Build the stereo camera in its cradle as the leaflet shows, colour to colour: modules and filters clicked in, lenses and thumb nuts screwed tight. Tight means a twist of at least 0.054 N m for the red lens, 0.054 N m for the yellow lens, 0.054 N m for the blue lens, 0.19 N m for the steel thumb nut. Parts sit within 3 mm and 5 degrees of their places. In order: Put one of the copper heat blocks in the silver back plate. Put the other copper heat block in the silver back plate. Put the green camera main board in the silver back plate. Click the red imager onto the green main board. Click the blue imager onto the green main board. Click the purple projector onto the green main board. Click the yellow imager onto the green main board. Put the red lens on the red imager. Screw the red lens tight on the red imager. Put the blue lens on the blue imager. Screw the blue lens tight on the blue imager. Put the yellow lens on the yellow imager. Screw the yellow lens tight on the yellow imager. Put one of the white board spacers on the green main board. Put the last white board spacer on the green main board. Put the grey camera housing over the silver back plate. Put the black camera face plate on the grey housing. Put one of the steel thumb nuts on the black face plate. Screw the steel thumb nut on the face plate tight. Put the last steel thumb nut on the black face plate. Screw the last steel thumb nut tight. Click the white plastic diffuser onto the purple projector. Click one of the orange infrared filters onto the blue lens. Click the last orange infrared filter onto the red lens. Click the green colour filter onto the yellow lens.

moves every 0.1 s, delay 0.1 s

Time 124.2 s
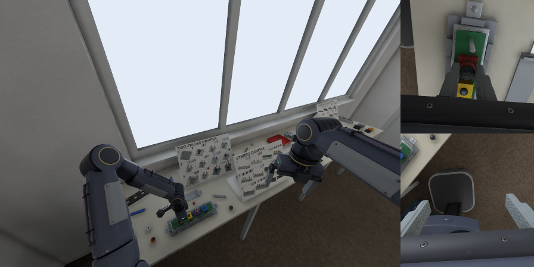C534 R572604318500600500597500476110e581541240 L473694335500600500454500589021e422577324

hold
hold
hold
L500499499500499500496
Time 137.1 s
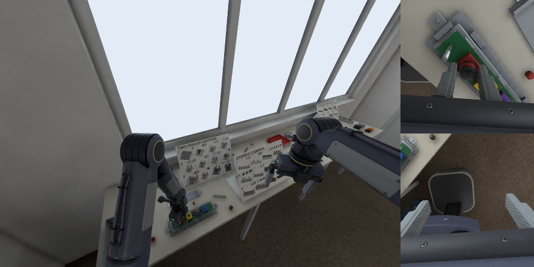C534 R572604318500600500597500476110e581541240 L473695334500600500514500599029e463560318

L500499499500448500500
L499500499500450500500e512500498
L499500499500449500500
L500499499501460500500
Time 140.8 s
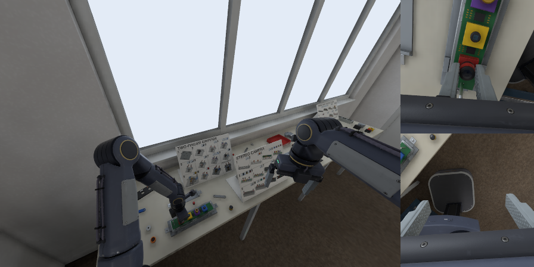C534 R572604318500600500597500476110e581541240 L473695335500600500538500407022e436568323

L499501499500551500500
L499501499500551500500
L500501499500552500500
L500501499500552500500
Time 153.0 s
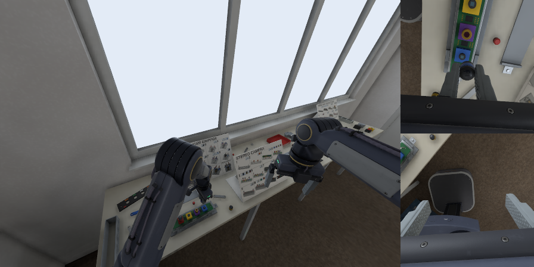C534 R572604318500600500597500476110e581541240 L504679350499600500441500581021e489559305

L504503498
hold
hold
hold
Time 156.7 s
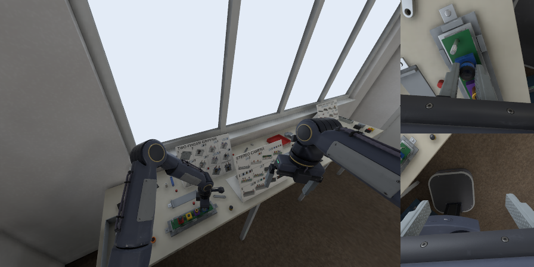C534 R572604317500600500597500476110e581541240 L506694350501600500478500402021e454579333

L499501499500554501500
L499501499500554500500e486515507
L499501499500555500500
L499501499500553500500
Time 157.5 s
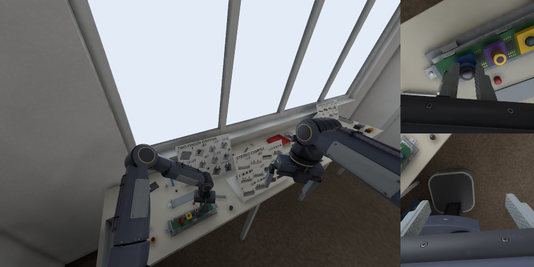C534 R572604318500600500597500476110e581541240 L505694350500600500404500527021e445588336

L500501499500555500500
L500501499500551500500
L500501499500533500500
hold
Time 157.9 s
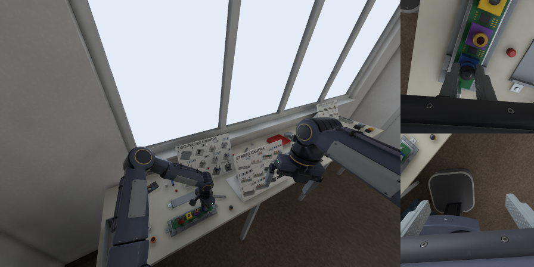C534 R572603318500600500597500476110e581541240 L506694350499600500448499585021e442591337

hold
hold
L500501499500501500514
L500501499500501500508
hold
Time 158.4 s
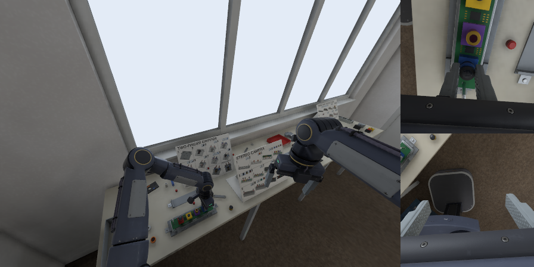C534 R572604318500600500597500476110e581541240 L506694350499600500452499588021e442591338

hold
hold
L499499499
L499499499500488500500
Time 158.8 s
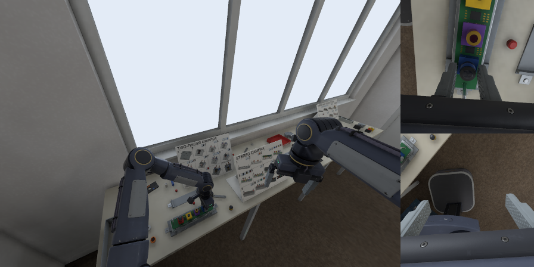C534 R572603317500600500597500476110e581541239 L506695350499600500452500588029e442592338

L499499499500467500500
L500499499500453500500e505494499
L500499499500448500500
L499500500500448500500
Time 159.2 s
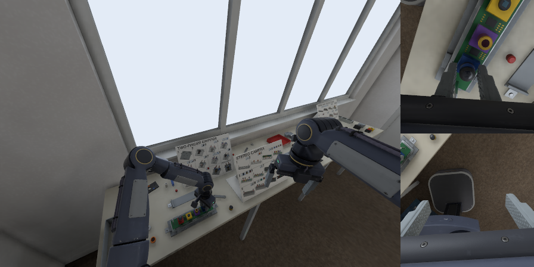C534 R572604317500600500597500476110e581541240 L506695349500600500414500552029e444589337

L500500499500448500500
L500499499500448500500e508492497
L500499499500447500500
L499499499500447500500
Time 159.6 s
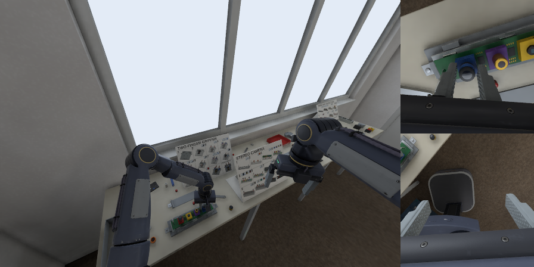C534 R572604317500600500597500476110e581541240 L506695350500600499403500476029e448585335

L500499499501447500500
L500499499500448500500e510492497
L500499499500448500500
L499499500500447500500
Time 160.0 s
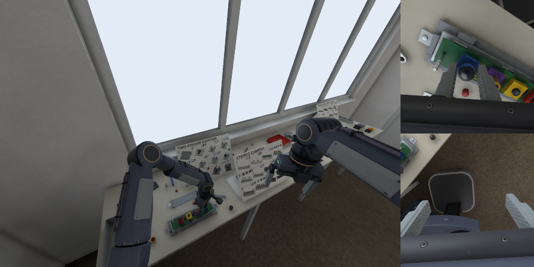C534 R572604318500600500597500476110e581541240 L505695349500600500450500414029e453580333

L499499499500447500500
L500499499500448500500
L500499499500448500500
L500499500500449500500e513493495
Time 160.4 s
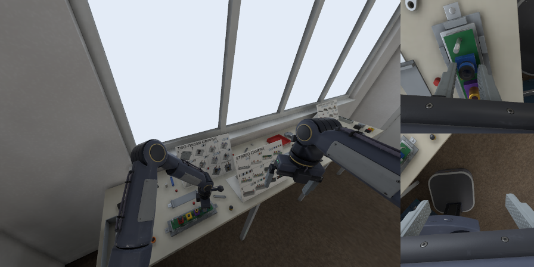C534 R572604317500600500597500476110e581541240 L506695349500600500527500404029e459575330

L499499499500447500500
L499500499500448500500
L500500499500448500500
L500499499500448500500
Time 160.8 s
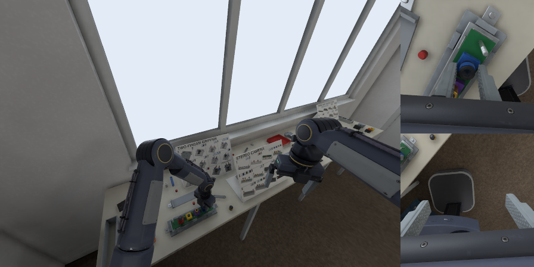C534 R572604317500600500597500476110e581541240 L505695349500600500588500453029e466572327

L500499499500448500500
L499499499500448500500
L499499500500448500500
L500499500500449500500e514497493
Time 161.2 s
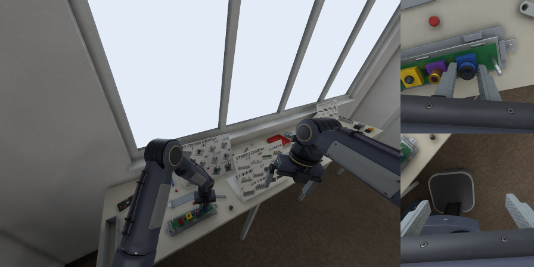C534 R572604318500600500597500476110e581541240 L505695349500600500595500530029e475569323

L500499499500449500500
L499500499500448500500
L499500499501448500500
L499499499501449500500
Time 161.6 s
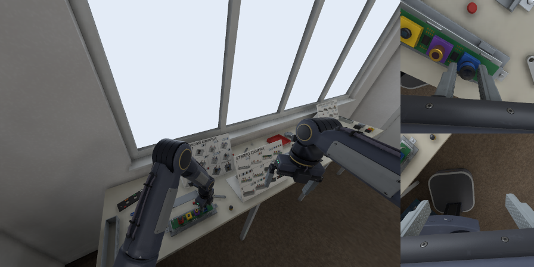C534 R572604318500600500597500476110e581541240 L505695350500600500545500589029e482567319

L499499499500448500500
L499499499500448500500
L500499500500448500500
L500500499500448500500e516502492
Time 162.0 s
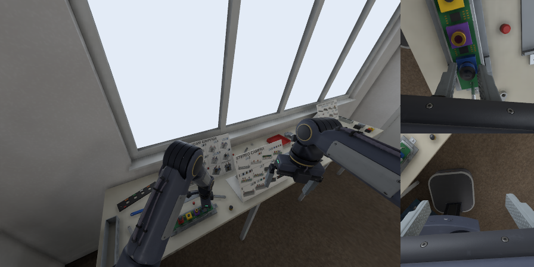C534 R572604318500600500597500476110e581541240 L505694349499600500468500595029e491567314

L499500499501449500500
L498499499501460500500e521504488
L500499499500481500500
hold
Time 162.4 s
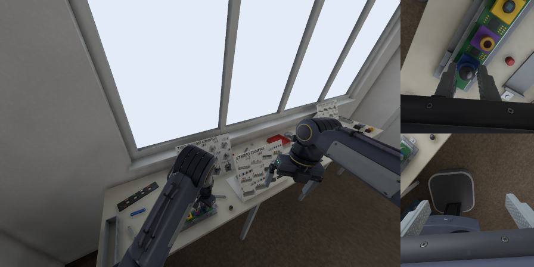C534 R572604318500600500597500476110e581541240 L505694350500600500417500556029e498568310

L499500500
hold
hold
hold
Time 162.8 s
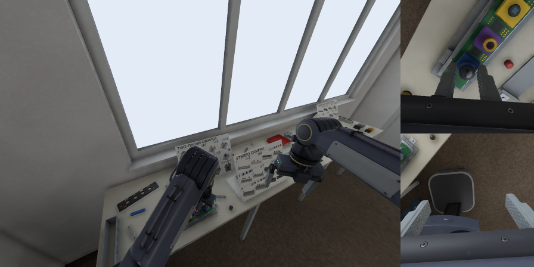C534 R572604318500600500597500476110e581541240 L505694350499600500416500555029e498569310

L498499499
hold
L499500499
hold
hold
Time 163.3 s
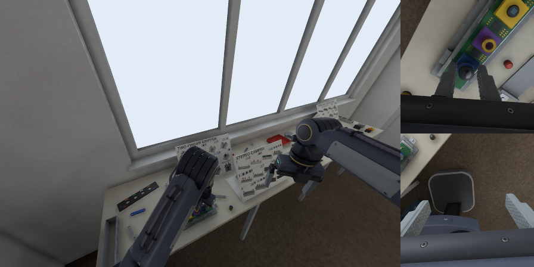C534 R572604318500600500597500476110e581541240 L505695350499600500417500555029e497568310

L499499499500500500496
hold
hold
hold
L499499500501500500496
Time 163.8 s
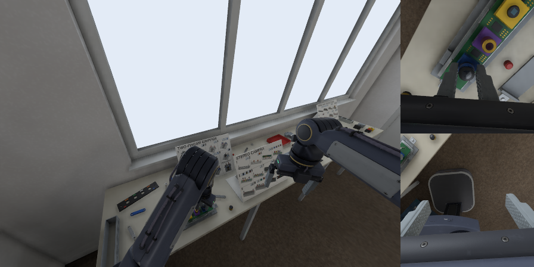C534 R572604318500600500597500476110e581541240 L505694349499600499417500555025e497568310

hold
L499500499500500500496
hold
L499500499500503500500
L500500499500522500500
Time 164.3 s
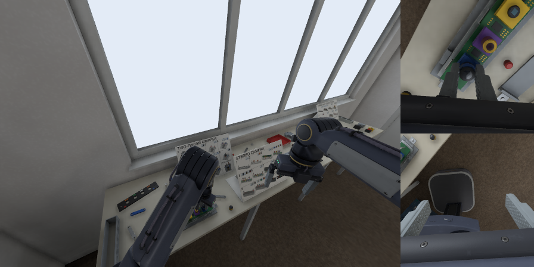C534 R572604318500600500597500476110e581541240 L505694350499600500417499556021e497568310

L500500499500542500500
L499501500500550499500
L499501500499553499500
L500501499499552500500
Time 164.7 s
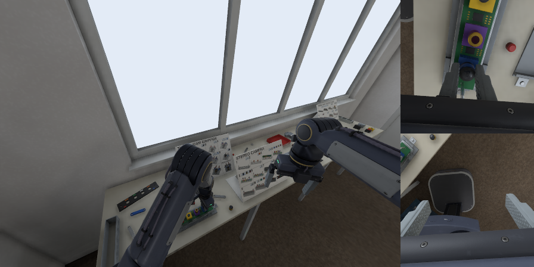C534 R572604318500600500597500476110e581541240 L505695350500600500464500593021e490567315

L500501499500553500500
L500501499500553500500
L500501499500552500500
L500501499499553500500e477504514
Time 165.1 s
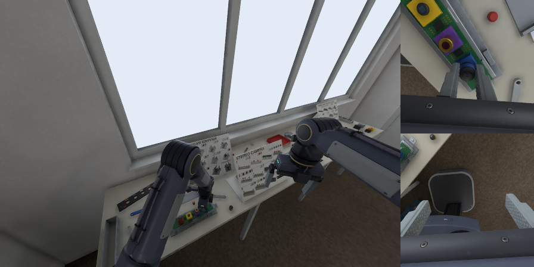C534 R572604318500600500597500476110e581541240 L505695350499600501543500590021e483567318

L500501498499552500500
L500501498499552499500
L499501498500553500500
L499501498500552500500
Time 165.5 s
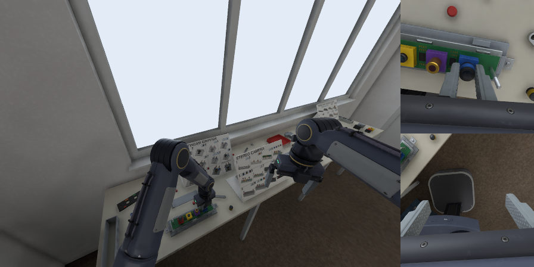C534 R572604318500600500597500476110e581541240 L505695350500600500595500533021e474569323

L499501498499552500500
L499501498499552500500
L499501498500552500500
L499501498500554500500
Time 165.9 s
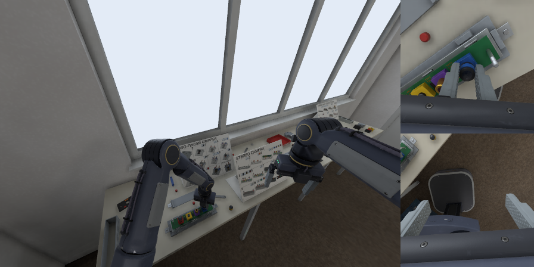C534 R572604317500600500597500476110e581541239 L506695350500600500590500455021e466572327

L498501498500553500500
L498501498499553500500
L498501498500552501500e481513510
L498501498500552500500
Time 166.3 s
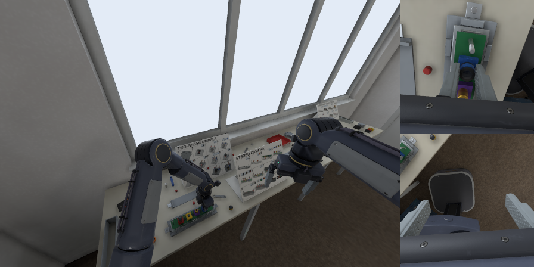C534 R572604317500600500597500476110e581541240 L506695350500600500530500405021e459576331

L498501499500553500500
L498501499500552500500
L498501499500552500500
L499501499500552500500
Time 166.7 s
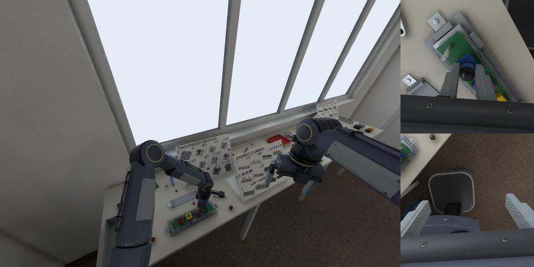C534 R572604317500600500597500476110e581541240 L506695350500600500452500412021e452581334

L499501499500553500500
L499501499500552500500
L499501499500551500500
L499501500500552500500
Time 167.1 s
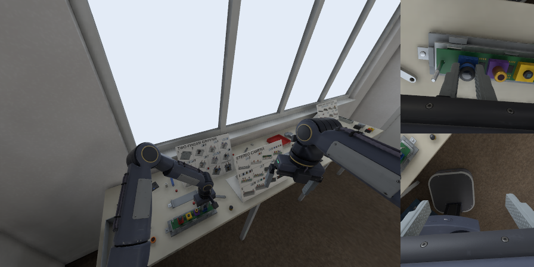C534 R572604318500600500597500476110e581541240 L505695350500600499404500473021e448585336

L499501500500553500500e489512504
L499501499500552500500
L500501499500552500500
L500501499500553499500
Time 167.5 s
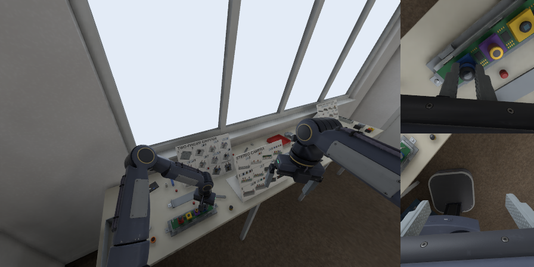C534 R572604318500600500597500476110e581541240 L505695350499600500414499550021e444589337

L500501499500549499500e491512503
L500501499500529500500
L500501499500510500500
hold
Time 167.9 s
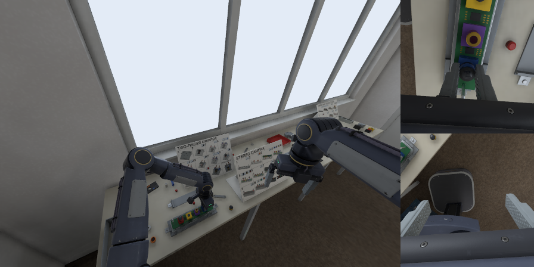C534 R572603318500600500597500476110e581541240 L505694350499600500454500589021e442592338

L500501498500500500500
L500501498500500500515
L500501498500500500508
hold
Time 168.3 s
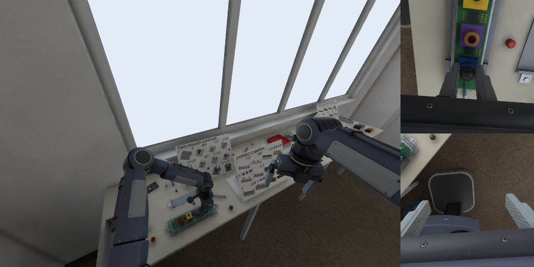C534 R572603318500600500597500476110e581541240 L505695350499600500455499589031e442592338

L500500499
L500499499500499500496
hold
L499499499500496500500
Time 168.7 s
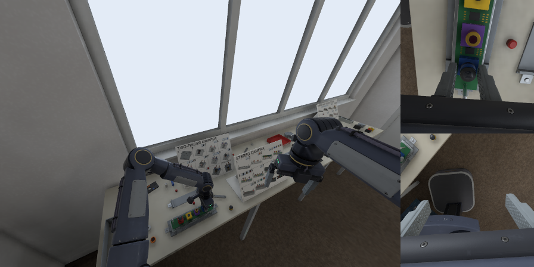C534 R572603317500600500597500476110e581541240 L505695349499600500454500589029e442592338

L499500499500478500500
L500500499500459500497
L500499500500450500500
L500499500500447500500e506493498
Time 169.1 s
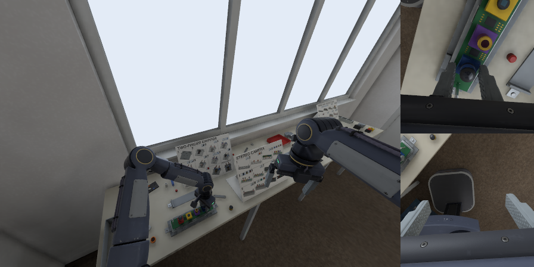C534 R572603317500600500597500476110e581541240 L505695350499600500416500555032e444589337

L500499499500447500500
L499499499500448500500
L500499499500448500500
L500499499500449500500
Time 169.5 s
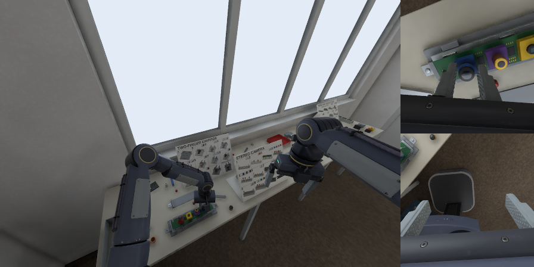C534 R572603317500600500597500476110e581541240 L505695350500600499403500478029e448585335

L500499499501448500500e509492497
L500499499500448500500
L499500499500448500500
L499499500500447500500
